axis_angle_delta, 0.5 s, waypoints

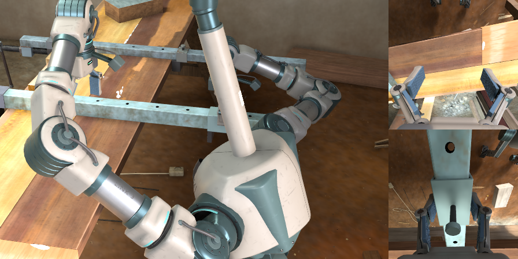R 304 -478 839, 1 0 -100, -22 98 0, 55. L 451 38 1107, 0 0 -100, 0 100 0, 96. Base. Camera -283 1113 1825, 34 -78 -52, -92 -40 1

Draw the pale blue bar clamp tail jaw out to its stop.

right position: -2.1 -0.3 -0.1; rotation: 0.35 0.94 0.02 0.5; gripper: 4.9
left position: 0.0 0.1 0.0; rotation: -0.81 -0.58 0.12 0.1
base: 0.0 0.0 0.0
